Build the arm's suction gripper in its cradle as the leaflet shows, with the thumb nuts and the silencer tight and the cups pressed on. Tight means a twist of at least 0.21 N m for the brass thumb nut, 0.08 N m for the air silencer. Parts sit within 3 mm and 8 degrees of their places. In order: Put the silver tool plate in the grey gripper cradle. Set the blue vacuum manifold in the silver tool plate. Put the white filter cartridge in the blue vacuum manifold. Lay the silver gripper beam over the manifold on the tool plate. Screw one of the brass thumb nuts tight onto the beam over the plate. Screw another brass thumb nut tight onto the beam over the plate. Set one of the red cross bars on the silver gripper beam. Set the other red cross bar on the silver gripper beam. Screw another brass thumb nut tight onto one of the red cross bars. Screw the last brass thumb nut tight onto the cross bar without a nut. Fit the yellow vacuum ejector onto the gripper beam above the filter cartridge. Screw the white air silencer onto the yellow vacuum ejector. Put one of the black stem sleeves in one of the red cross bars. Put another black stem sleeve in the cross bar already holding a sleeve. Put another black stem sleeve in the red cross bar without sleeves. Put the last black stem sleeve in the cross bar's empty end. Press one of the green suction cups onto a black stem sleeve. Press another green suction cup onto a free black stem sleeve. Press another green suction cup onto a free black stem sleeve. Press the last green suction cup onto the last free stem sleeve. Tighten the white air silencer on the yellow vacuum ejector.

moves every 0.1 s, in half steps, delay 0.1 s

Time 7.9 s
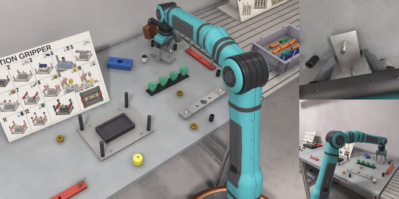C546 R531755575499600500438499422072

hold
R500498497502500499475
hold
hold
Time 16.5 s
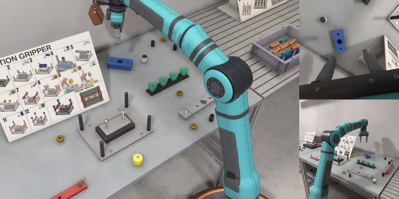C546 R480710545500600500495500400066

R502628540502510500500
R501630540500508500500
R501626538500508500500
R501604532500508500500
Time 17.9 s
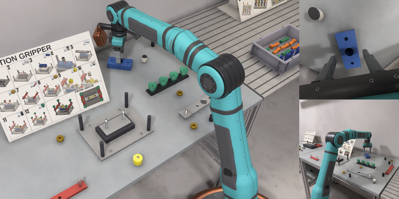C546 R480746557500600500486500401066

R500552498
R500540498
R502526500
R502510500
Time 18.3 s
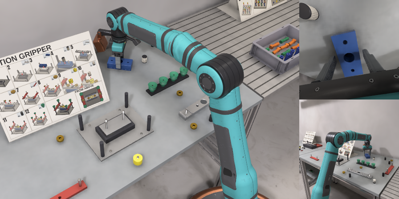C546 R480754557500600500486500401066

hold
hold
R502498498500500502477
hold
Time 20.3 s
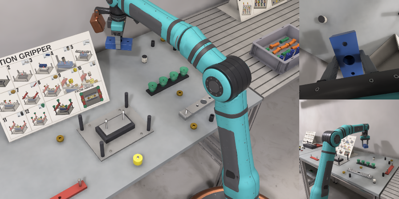C546 R480717548500600501492501400050

R503402422500482500500
R503440392500476500500
R503474366500470500500
R502494360498468500500
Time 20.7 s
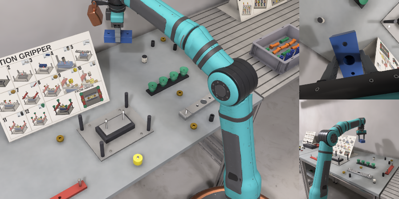C546 R480702531500600501506501400050

R502514360498468500500
R502532363498468502500
R502544365500468502500
R504548366500468502500
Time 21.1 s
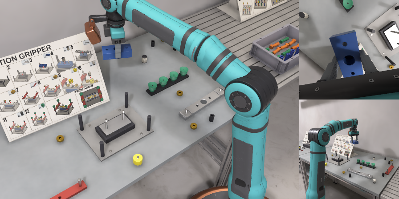C546 R480706511500600501522501402050

R505550365500470500500
R502550367498470499500
R503550365498470499500
R503550368497470501500
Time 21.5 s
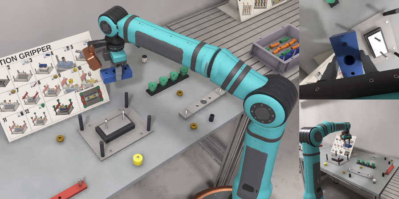C546 R480716486500600501541501409050

R505550368499470502500
R504548372499470502500
R503542392500474500500
R502534417498480499500
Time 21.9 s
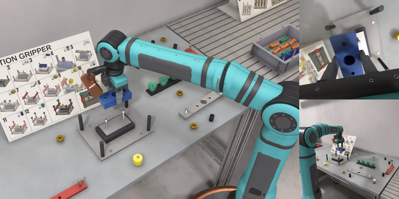C546 R480725465500600501556501417050

R502520451
hold
hold
hold
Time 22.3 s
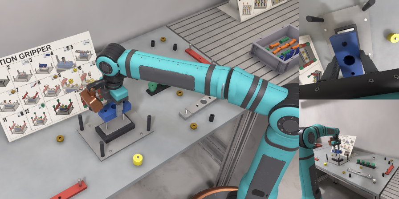C546 R480728459500600500560500420050

hold
R503502500
R503510500
R503518500500498503500
R503522500
R503528500
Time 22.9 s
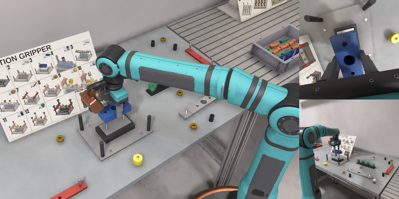C546 R480730459500600500560500420050

R501534498500500500500
R501540498
R504542498
R503542500
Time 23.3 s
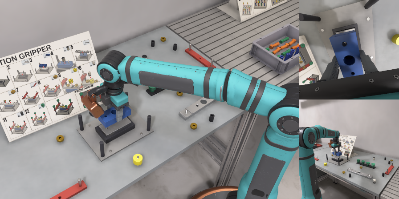C546 R480736459500600500561500420050

R503540500
R503532500
R503520500
hold
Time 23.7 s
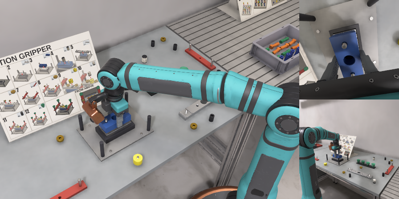C546 R480744459500600500561500420050

hold
hold
R503500500500500500510
hold
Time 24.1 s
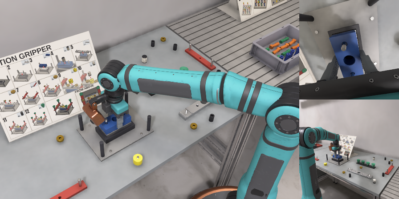C546 R480745459500600500561500420051

hold
hold
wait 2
R501474498
R503448502
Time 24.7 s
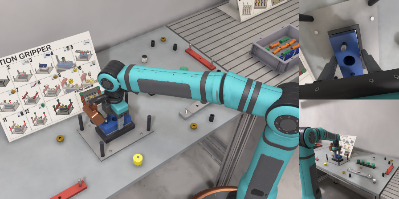C546 R480745459500600500561500420060

R509420522
R515410549
R522426580
R529450605
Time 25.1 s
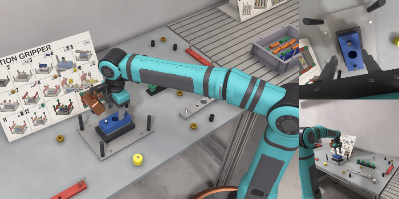C546 R482733464500600500561500420060

R534478621
R536496628
R536506631
R536512631
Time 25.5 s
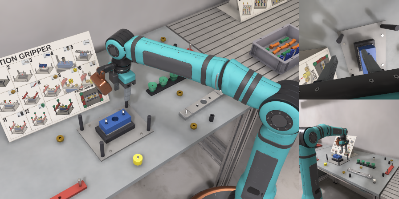C546 R487730486500600499561500420060

R536514631503502500500
R538518629
R537520631
R536522629
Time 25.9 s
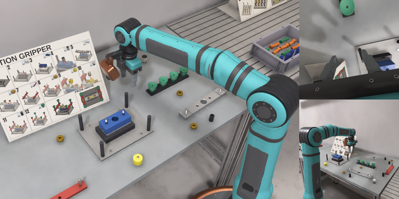C546 R493732507499600500560500420060

R536524629
R536524629
R537524628
R536524629502500501480
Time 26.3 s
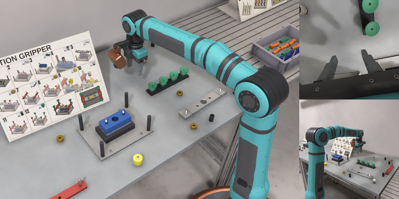C546 R499736529499600500560500420060

R534524628
R534524628
R534524628501500498500
R535524624
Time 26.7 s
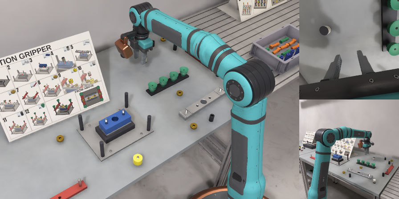C546 R503740548499600499560500420040

R529520604
R523514580
R514506545
R507502520
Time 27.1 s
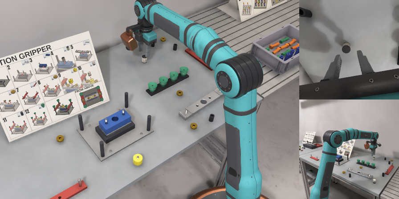C546 R508744565499600499560500420040

hold
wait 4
R500496497
R498496496
hold
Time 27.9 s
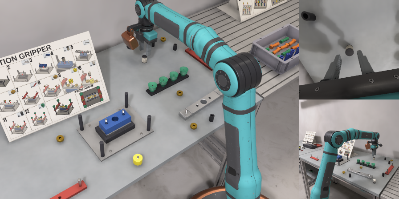C546 R509744566500600500560500420040

hold
hold
R501516498500502500500
R502532497
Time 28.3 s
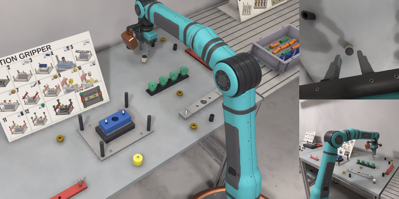C546 R508744566500600500560500420040

R502538497
R501530496
R500520497
R500514497
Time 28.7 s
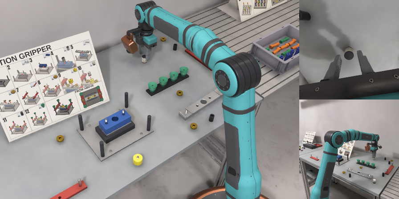C546 R508750566500600500559500419040

hold
hold
hold
R501498498500500500479
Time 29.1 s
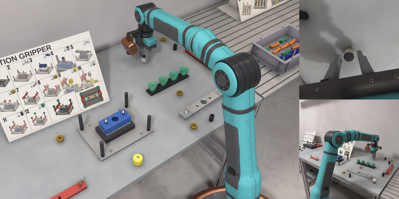C546 R508751566500600500559500419040

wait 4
R501498498500500500495
hold
hold
R499474494
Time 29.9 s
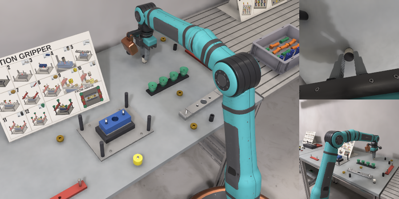C546 R508751566500600500559500419023

R496452485
R488440452
R480442416
R471450387
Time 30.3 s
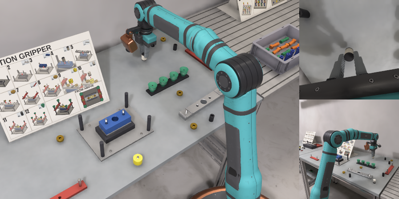C546 R507744560500600500559500419023

R468456378500502500500
R466460374
R469460373
R468460373
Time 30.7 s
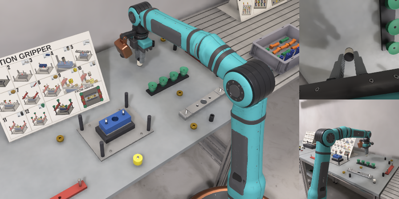C546 R501737540500600500559500419023

R469460372
R468460373
R469460372
R468460373
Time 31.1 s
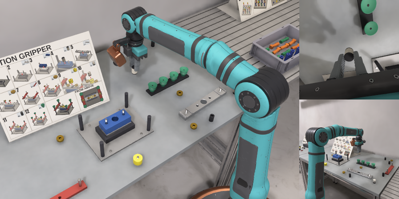C546 R496731519500600500558500419023

R468462373
R468466373
R469470372500502500500
R470476370
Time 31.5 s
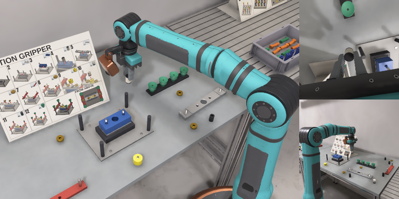C546 R490725498500600501558500419023

R468482369
R468486369
R468490369
R470502373
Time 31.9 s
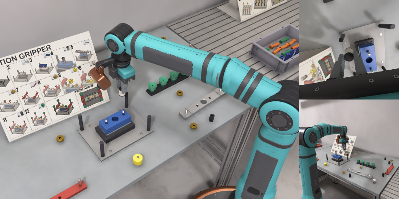C546 R485723476500600501558501418023

R472518384
R479534412497502500500
R488542445
R494534474
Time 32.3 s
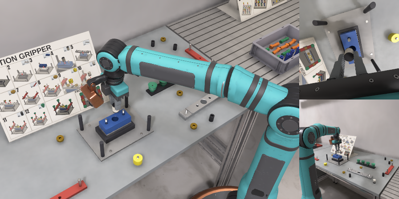C546 R481727460500600501557500418023

R500520490499500502500
hold
R503500499
hold
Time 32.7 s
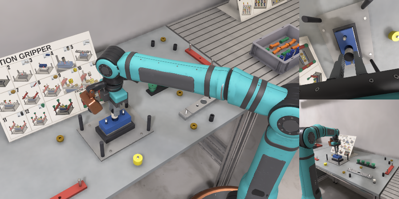C546 R480730459500600500557500418023

hold
hold
hold
R504496501
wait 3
R502498501
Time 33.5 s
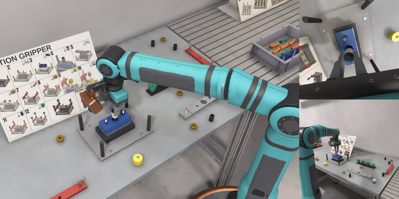C546 R480730459500600500557500418023

hold
hold
R503506500
R503516500
R503522500
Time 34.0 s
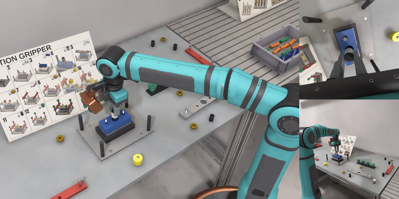C546 R480731459500600500557500418023

R502524501
R502530501
R503538500
R503534500
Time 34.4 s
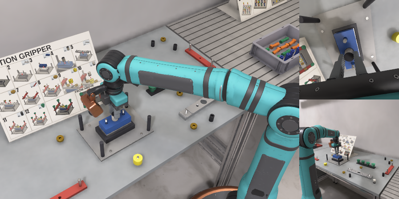C546 R480737459500600500557500418023

R503524500
hold
hold
hold
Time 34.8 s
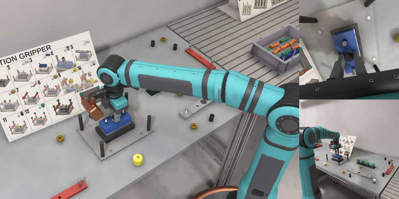C546 R480739459500600500557500418023

R503502500498500499511
hold
hold
hold
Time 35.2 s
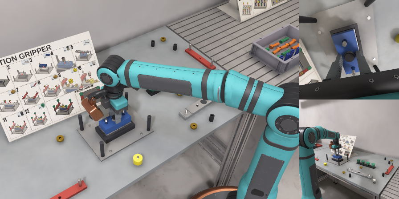C546 R480740459500600500557500418034

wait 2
R506474499
R512450504
R545434516
R579440533502498501500
R612460546
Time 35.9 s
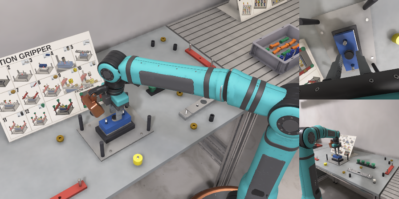C546 R482734460500600500557500418034

R627482552500496500500
R633502555
R632512555501496498500
R633518555501496498500
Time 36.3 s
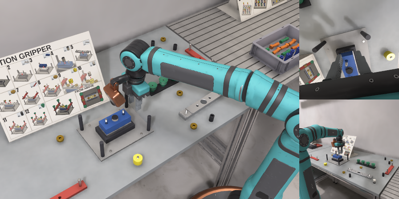C546 R501730468499600499559500419034

R631520554
R631524555501496498500
R632526554
R632526555501496498500
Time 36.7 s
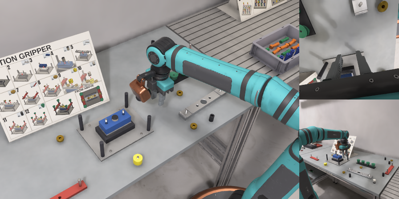C546 R525734479499600499561500420034

R633526554501496498522
R632526554
R632526555
R632526556501498498500
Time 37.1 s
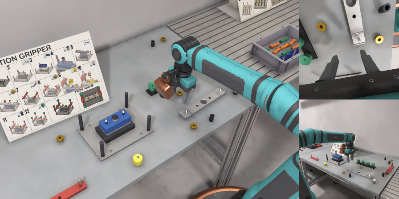C546 R544737487499600499562500422056

R629526554501496498500
R610522545
R584516532
R550508521
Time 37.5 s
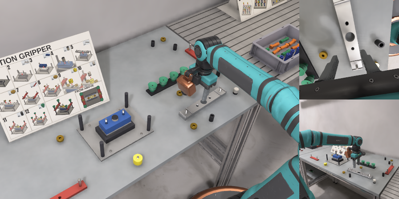C546 R565742495499600499563500423056

hold
hold
R503500500
R501500498501500498500
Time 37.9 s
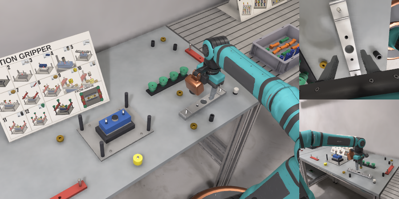C546 R571743498499600499564500423056

hold
R501498498
R501506498
R500524497
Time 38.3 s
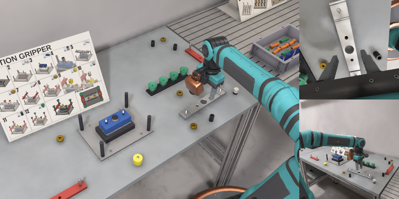C546 R571743498500600500564500423056

R498548496
R498570496
R500570497
R501552498
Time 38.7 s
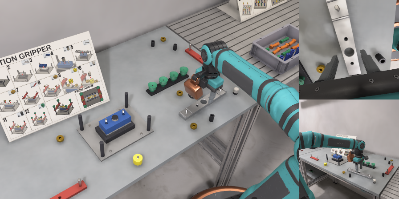C546 R571750498500600500564500423056

R501526498
hold
hold
hold
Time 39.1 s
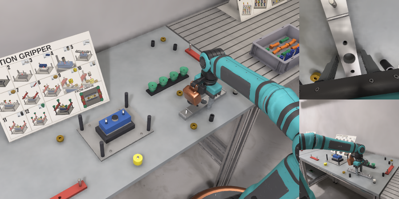C546 R571757498500600500564500423056

R501498498500500500476
hold
hold
hold
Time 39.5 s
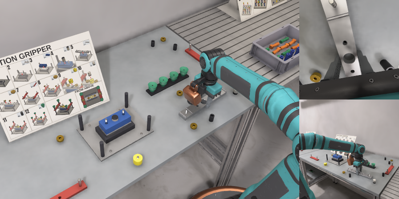C546 R571757498500600500564500423040

hold
hold
R501498498500500500490
hold
R500498497
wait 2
R497476497
R489452494
R463430482
R435420469
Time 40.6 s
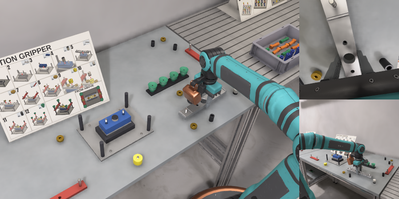C546 R570753497500600500564500423040

R411422460
R402424456500502500500
R398428455
R396430454
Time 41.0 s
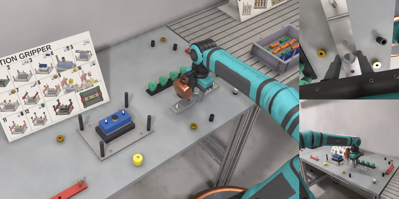C546 R556741491501600500563499422040

R393436452
R389444449
R385458448499502502500
R382472449
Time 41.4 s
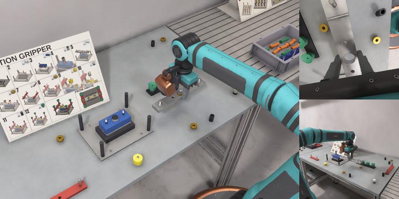C546 R538731483501600500563500422040

R380480448
R380486446500502503500
R378490445
R378492445
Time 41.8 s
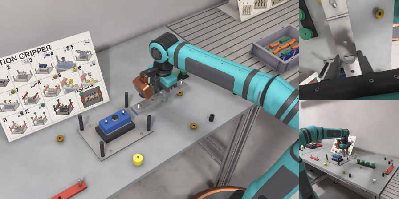C546 R520728476501600500562500421040

R378494445
R379496447499502502500
R379498447
R384498448
